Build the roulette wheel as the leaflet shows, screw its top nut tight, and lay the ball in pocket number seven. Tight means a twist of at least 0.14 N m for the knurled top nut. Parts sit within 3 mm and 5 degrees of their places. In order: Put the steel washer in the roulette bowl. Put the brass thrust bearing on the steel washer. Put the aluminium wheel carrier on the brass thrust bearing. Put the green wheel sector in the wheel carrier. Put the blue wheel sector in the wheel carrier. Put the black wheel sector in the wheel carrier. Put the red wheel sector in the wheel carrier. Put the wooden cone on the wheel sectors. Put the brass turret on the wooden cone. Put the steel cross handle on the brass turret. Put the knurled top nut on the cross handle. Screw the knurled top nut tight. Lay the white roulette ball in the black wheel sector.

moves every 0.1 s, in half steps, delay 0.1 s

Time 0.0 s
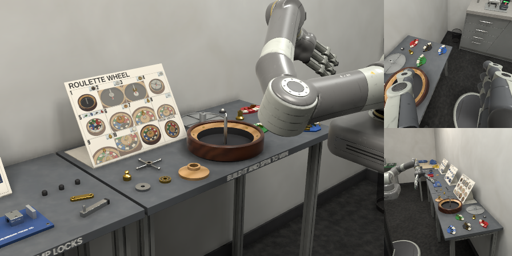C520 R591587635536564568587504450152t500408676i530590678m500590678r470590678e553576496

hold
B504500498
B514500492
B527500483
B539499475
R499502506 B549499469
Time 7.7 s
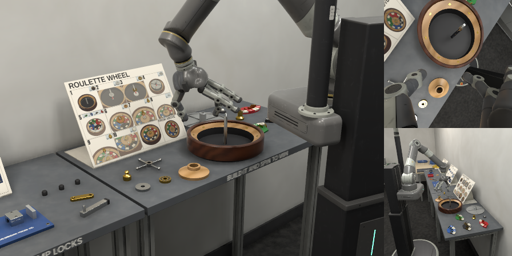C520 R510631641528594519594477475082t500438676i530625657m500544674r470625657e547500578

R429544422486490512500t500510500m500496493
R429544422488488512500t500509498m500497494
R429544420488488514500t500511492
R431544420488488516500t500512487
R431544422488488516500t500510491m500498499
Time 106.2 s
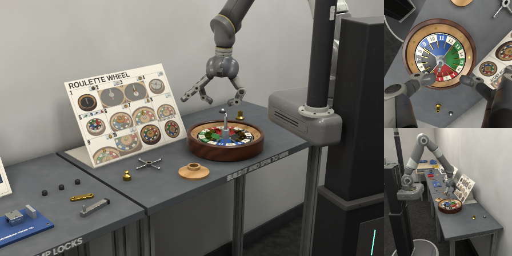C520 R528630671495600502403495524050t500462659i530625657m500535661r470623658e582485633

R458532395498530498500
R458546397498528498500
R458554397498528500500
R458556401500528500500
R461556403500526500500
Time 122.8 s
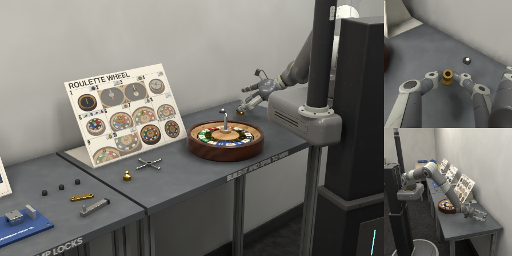C520 R556658752421559518520496598017t500478676i530626656m500518679r470627655e634537687

hold
hold
hold
R499482494500498500500
R498464484
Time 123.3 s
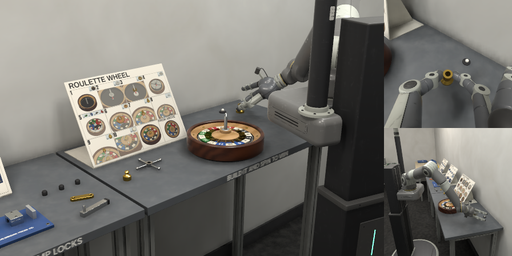C520 R556657752421559518520496598017t500478676i530626656m500518679r470627655e634536686

R490450463500494500500
R485444440500488500500
R477442419500484500500
R473444403500482500500
R472444397500480500500
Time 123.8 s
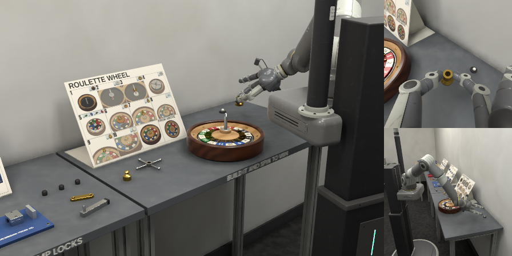C520 R553644739420559512512496599017t500478676i530626656m500518679r470627655e633522679

R472444397498480500500
R472446395498480500500
R470448395498480500500
R471454393498480500500
R471460391498478500500
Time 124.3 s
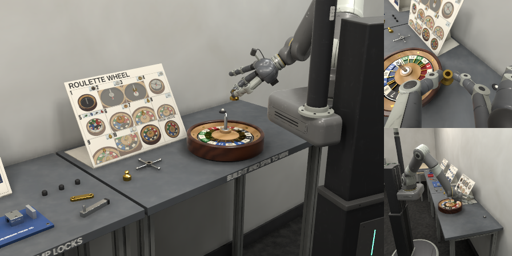C520 R546629710420559499495496600017t500478676i530626656m500518679r470627655e630505666

R468472387498478500500
R469486389500480502500
R473504403500484502500
R480518422498486500500
R487526453
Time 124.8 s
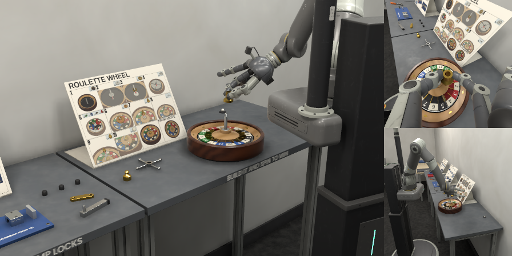C520 R538624681421559486478495598017t500478676i530626656m500518679r470627655e626496657

R495528481498496500500
R499516494
hold
hold
R500508500
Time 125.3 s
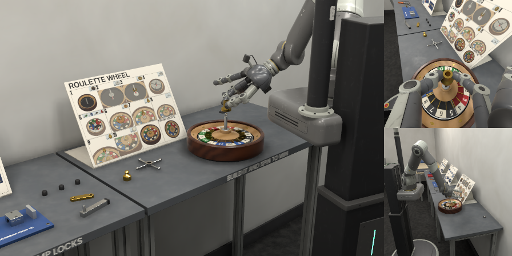C520 R536629674421559481474496597017t500478676i530626656m500518679r470627655e627500661

R500518502502500498500
R500520502
R500518498
R502518498
R502522500
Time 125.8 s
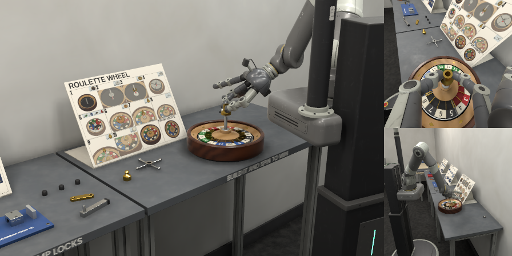C520 R536633674422560482474496597017t500478676i530626656m500518679r470627655e628503664

R500530500
R500538500
R500542500
R500538500
R502530500500500498500
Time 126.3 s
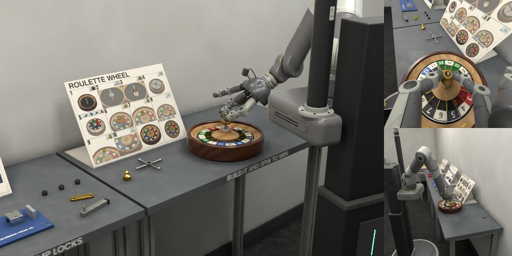C520 R536642674422560482474496597017t500478676i530626656m500518679r470627655e630512672

R502518500
R502508500
R502502500
hold
hold
Rt500481499i500497503m500517498r500496503
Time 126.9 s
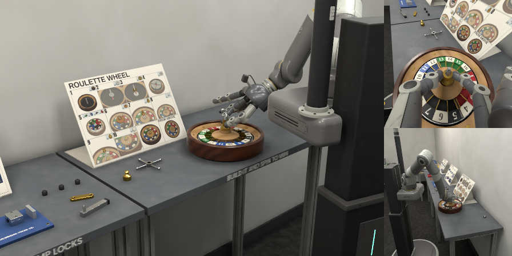C520 R536647674422560481474496597017t500478676i530626656m500518679r470627655e631516675

Rt500490497i500493506m500504495r500493506
Rt500500496i500490508m500491492r500490508
Rt500507496i500492507r500492506
Rt500485496i500505495m500521498r500509492
Rt500487492m500528504r500513489
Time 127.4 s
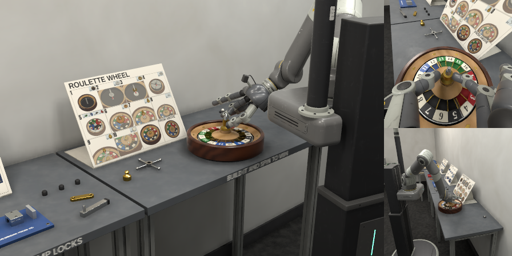C520 R536647674423561482474496597021t500473673i530617663m500517672r470612668e631516675

Rt500494486i500507494m500525504
Rt500503488
Rt500505492
hold
hold
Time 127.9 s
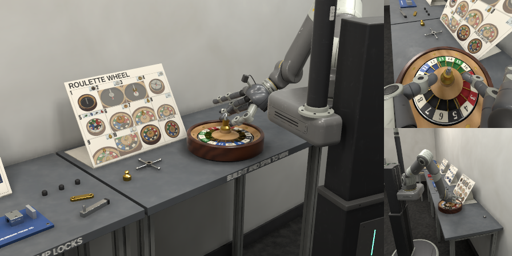C520 R536647674423560482474496597055t500466659i530625657m500545676r470620661e631516675

Rt500501500
Rt500502501
Rt500501503m500496500
Rt500498506i500496504m500483496r500502498
Rt500491505i500499500m500497495r500505496
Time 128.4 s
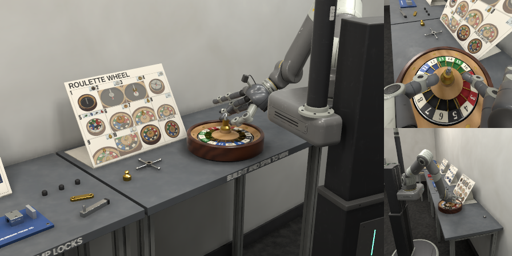C520 R536647674423560482474496597052t500469658i530625657m500544676r470620661e631516675

Rt500502498i500501499m500494485
Rm500497487
Rm500493491
Rt500497501i500498502m500498501r500501499
Rt500504496i500493506m500489494r500498502
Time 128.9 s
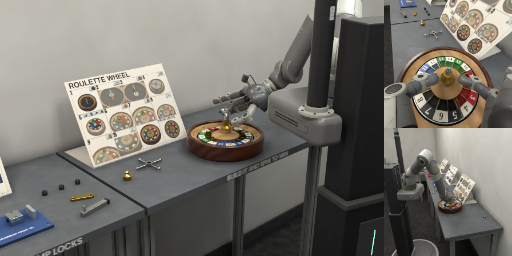C520 R536647674423560482474496597038t500469658i530625656m500531661r470623659e631516675

Rt500497500i500499500m500497499r500502498
Rt500500501i500502498
Rt500500502m500503502
Rr500504496
hold
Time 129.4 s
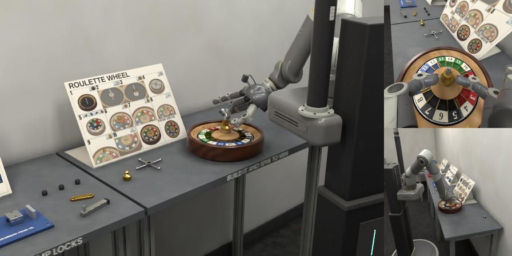C520 R536647674423560482474496597035t500469658i530625657m500527660r470622660e631516675

hold
R500484500
R498468500r500504496
R495450497498502498500
R489438492493506495500
R469436481485516484500e443420432
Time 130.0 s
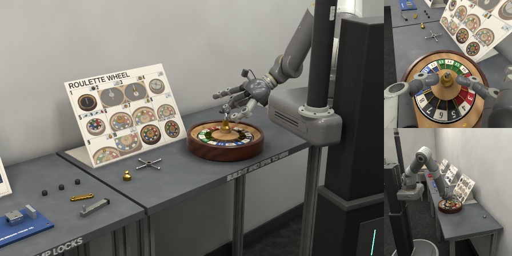C520 R536640674423561482475497597034t500470658i530625657m500527660r470622659e629509670

R446440468476524475500
R442448464473528472500
R449456469478528475500
R456460474483526478500
R458464476483524478500
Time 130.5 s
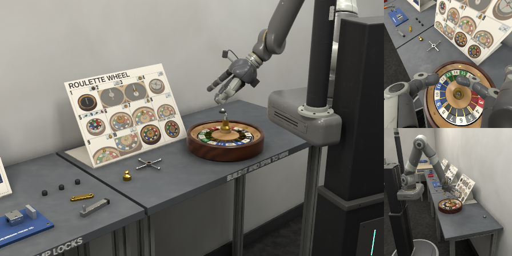C520 R524625667433573485498519598034t500470658i530625657m500527660r470622659e608488648

R456480474483526478500
R454502475485526480500
R456514474485528480500
R456516474485528480500
R458518474487528480500
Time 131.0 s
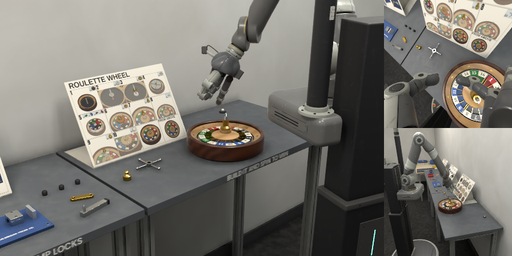C520 R512622660446583487528532591034t500470658i530625657m500527660r470622659e595483636

R460524476489528479500
R462528478491526481500
R462530478491526483500
R462530478493528483500e442516491
R460530476493530481500e437518485
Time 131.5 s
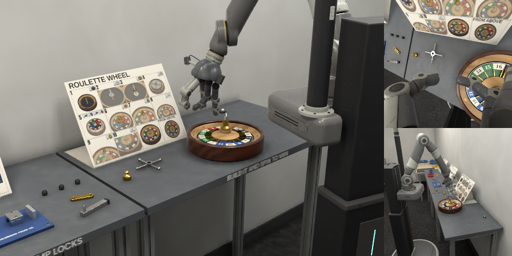C520 R502630653459591490555534576034t500470658i530625657m500527660r470622659e580486634

R458532476493530481500e430520476
R455534473493532481500e427524471
R455534473495532481500e428526469
R458534474497532482500e427528459
R458534474499532482500e426532451
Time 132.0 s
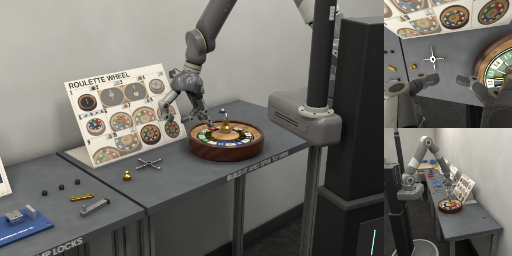C520 R490639646474596493580526554034t500470658i530625657m500527660r470622659e561492628

R455534473499534482500e427536447
R451538471499538480500e422546437
R444544468501542478500
R442548464503542477500
R449552469503538481500
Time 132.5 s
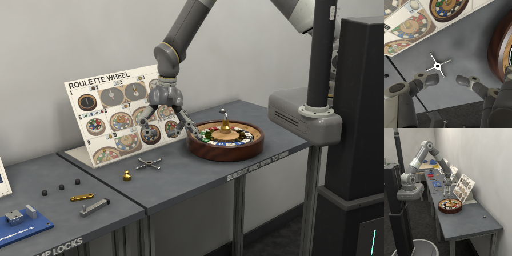C520 R477650639491600497597509522034t500470658i530625657m500527660r470622659e540504613

R462556478504530485500
R480546487503516493500
R491532495502506500500
R500514500
hold
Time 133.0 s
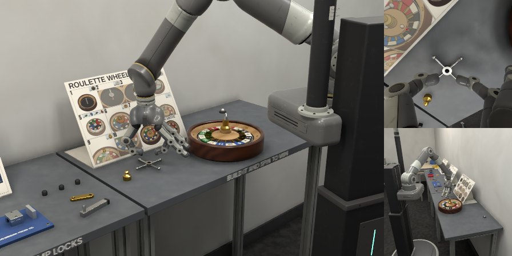C520 R469663633503600500600497499034t500470658i530625657m500527660r470622659e526520603

hold
hold
R500510502500494500500
R500522502500490500500
R500532500500490500500
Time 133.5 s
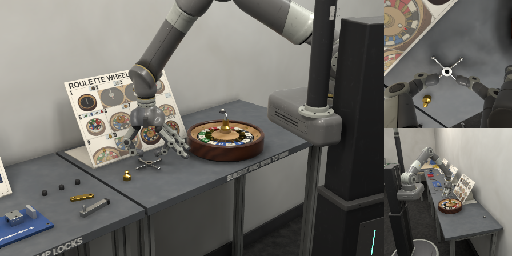C520 R469664633502600500600498501034t500470658i530625657m500527660r470622659e526521603

R500534500500494500500
R500528500500496500500
R500520500
R500510500
hold
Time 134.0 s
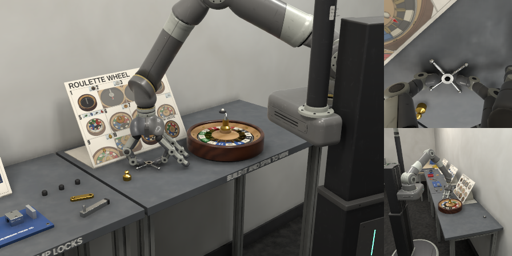C520 R469672633503600501600497507034t500470658i530625657m500527660r470622659e523526604

hold
Rt500505500m500495500r500503497
hold
Rm500495500
Rt500503500m500495500r500503497
Rt500503500m500495500
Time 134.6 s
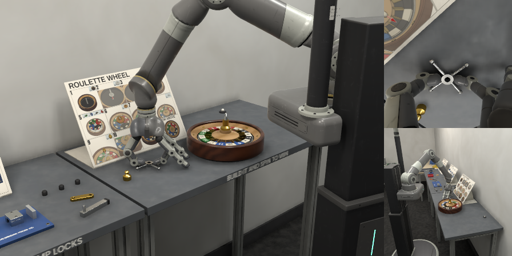C520 R469672633502600501600498507026t500474658i530625657m500523660r470621660e522526605

Rt500498500m500499500
Rt500500499i500498502m500497498r500503497
Rt500503498i500493506m500493496r500499501
Rt500505498i500493506m500491496r500495504
Ri500492506r500493505
Rt500506498i500492506m500491497r500492506
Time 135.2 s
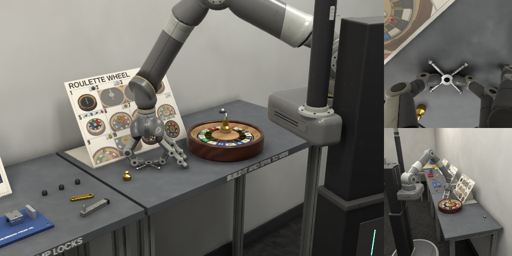C520 R469672633502600501600498507021t500475657i530619662m500519659r470617663e522526605

Ri500492506r500492506
R500496500t500507498i500492505r500492506
R500490500i500492505m500491496
R500480500i500492505
R500470500i500492505
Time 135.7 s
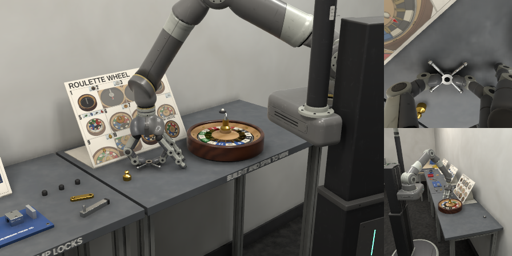C520 R469670633503600501600497507020t500475658i530608669m500519660r470610669e523525604

R500468500i500492505
R500474500i500492504
R500484502
Ri500496502
Ri500497501
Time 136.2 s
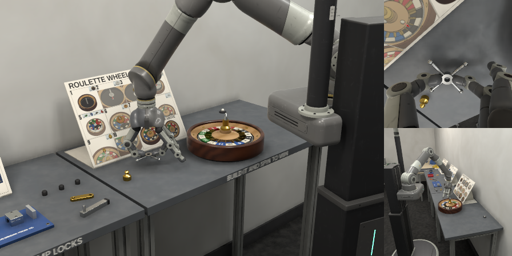C520 R469664633502600501600498507020t500475658i530597675m500519660r470608670e525521603

hold
hold
R504482501500496500500
R511466504500486500500
R527454516500464500500
R545450527500440500500
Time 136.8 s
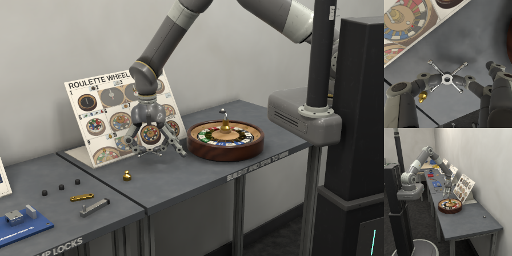C520 R470659634502600501599498515020t500475658i530595676m500519660r470608670e527518604

R558450536500424500500
R565454539500414498500
R565458541500410498500
R565460541498410498500
R567458540498410498500
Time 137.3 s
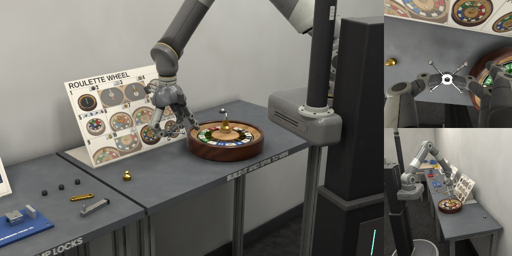C520 R487647644501600502559498580020t500475658i530595676m500519660r470608670e542503615

R567458540500410498500
R565460539500412500500
R563462539500412498500
R563464541500414498500
R563466539498418498500
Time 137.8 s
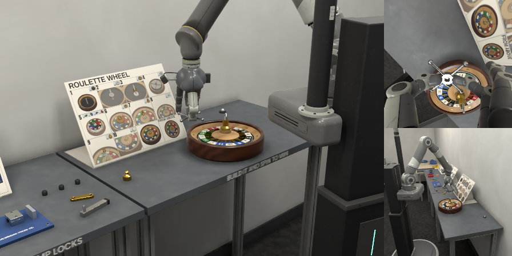C520 R504636655499600502478497597020t500475658i530595676m500519660r470608670e561491626

R562472537498420498500
R562480537500420498500
R563486539500420498500
R563492541500420498500
R565502539500422498500
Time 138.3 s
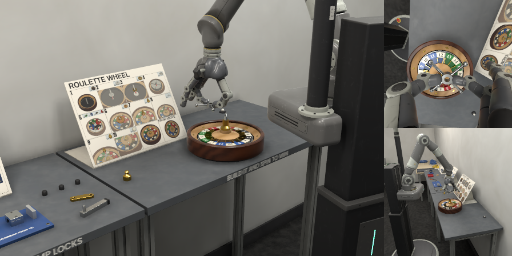C520 R522630666498600501416498554020t500475658i530595676m500519660r470608670e577486631

R558514536500428498500
R547522529500444498500
R527526518500468498500
R511524506500486498500
R502514502
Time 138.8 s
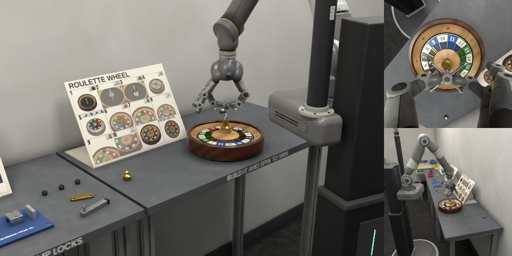C520 R534635673499600499400499505020t500475658i530595676m500519660r470608670e584487639

hold
hold
R500508500
R500518498
R500520498
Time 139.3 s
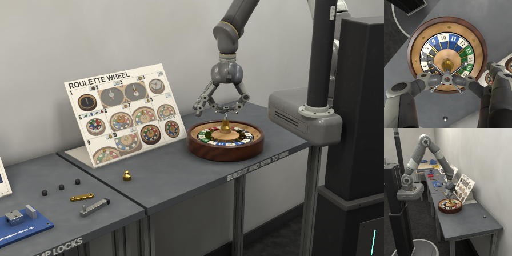C520 R534637674499600499400499505020t500475658i530595676m500519660r470608670e583488640

R500518500
R502520500
R500520500
R500518500
R500516500
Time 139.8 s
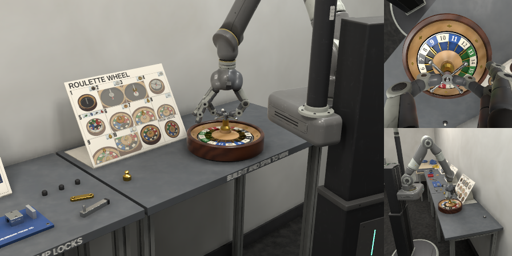C520 R534643674499600499400499505020t500475658i530595676m500519660r470608670e580491644

R500510500
hold
hold
Rt500505498m500493497
Rt500502499m500497499
Rt500499500m500501500
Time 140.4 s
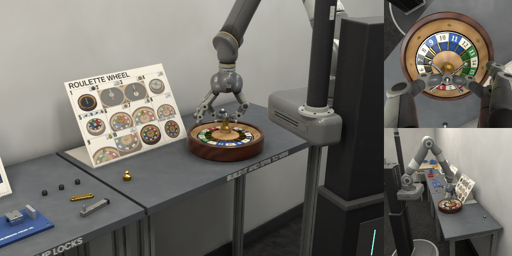C520 R534645674499600500400499505020t500475658i530595676m500519660r470608670e578492645

Rt500498500m500502500
Rt500496500m500503500
Rt500495500m500504499
Rt500494500i500514493m500507500r500508494
Rt500498500i500517491m500505500r500511491
Ri500517490r500508494
Ri500516489r500506495
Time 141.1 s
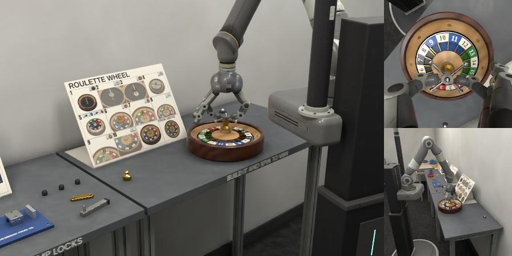C520 R534645674499600500400499505034t500469658i530606671m500527660r470612668e578492645

Ri500513490r500512490
Ri500509493
hold
Ri500502498r500504496
hold
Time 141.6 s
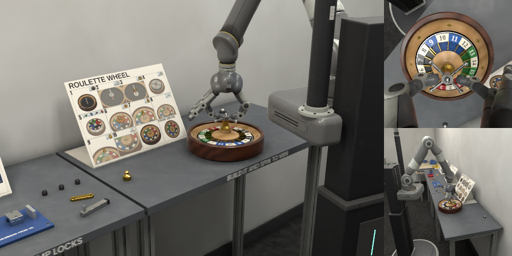C520 R534645674499600500400499505034t500470658i530624658m500527660r470623658e578492645

R500498500r500502498e509500505
R500484500i500501499r500504496e516494498
R500470500e518484483
R495456493500494500500
R483452484500486500500r500503497
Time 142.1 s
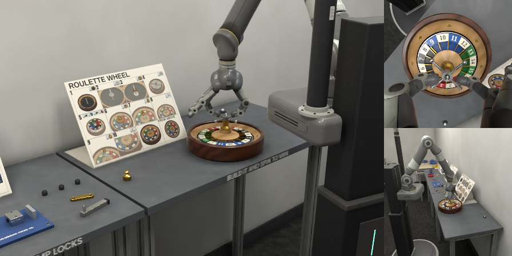C520 R534641674499600500400499505034t500470658i530624657m500527660r470622659e581490644

R456464464500470500500
R431482444500452500500r500503497
R415496432500442498500r500503497
R412504429500440500500
R414510428500440500500
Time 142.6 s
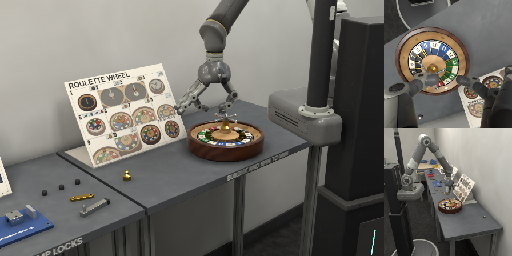C520 R520634662500600500404500471034t500470658i530624657m500527660r470621660e579488639

R416514430500440500500r500503497
R416520430498440500500
R414526430498438502500
R417528432500440502500r500503497
R419528432500440502500
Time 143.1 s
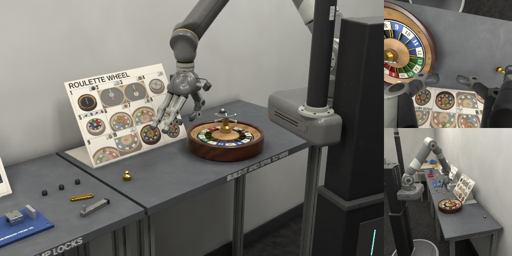C520 R496638642500600499437499422034t500470658i530624657m500527660r470620661e563497641

R419530432500440502500r500503497
R417530432498440502500r500503497
R417530432498440502500r500503497
R419528432500440502500r500503497
R421530433500442502500
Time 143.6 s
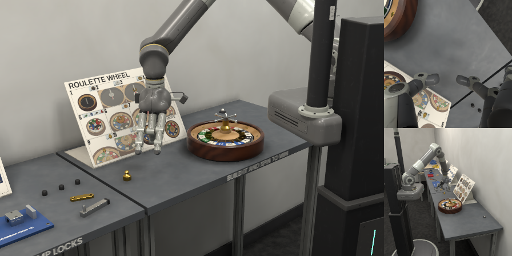C520 R473647623501600498491498400034t500470658i530624657m500527660r470617664e544511641

R425534437500446502500r500505496
R437538447500456502500r500506495
R451538461500466502500r500505496
R472534478498480502500r500505496
R491526491498492502500r500505496
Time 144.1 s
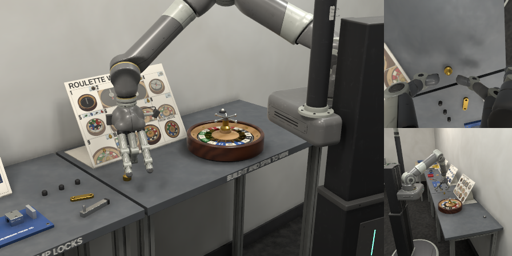C520 R455656608501600499537498407034t500470658i530624657m500527660r470619662e529528636

R500514498r500505496
R500502500
hold
hold
Rr500502498
hold
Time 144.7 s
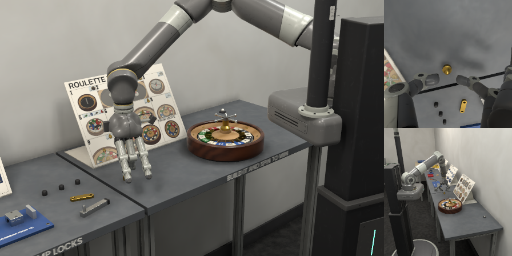C520 R453660606501600498540498408034t500470658i530624657m500527660r470623659e527531635

R502502500
R500516500r500503497
R500532502
R500542500
R500542500
R500536500
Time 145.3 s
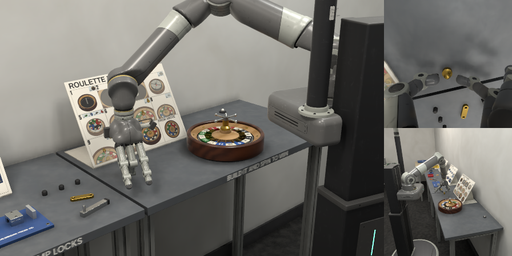C520 R453666606501600498540498408034t500470658i530624657m500527660r470623659e525535635

R502526500
R502512500
hold
hold
Rt500504500m500496500r500502498
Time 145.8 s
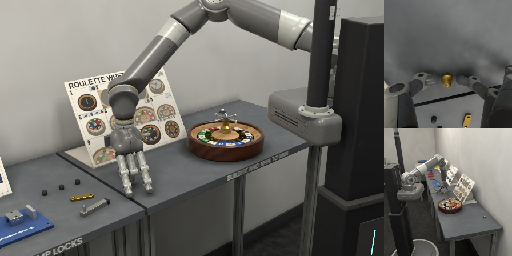C520 R454672606501600498540498408034t500470658i530624657m500527660r470623659e523538635

Rt500505500m500495500
Rm500495500
Rt500503500m500495500
Rt500503500m500495500
Rt500503500m500495500
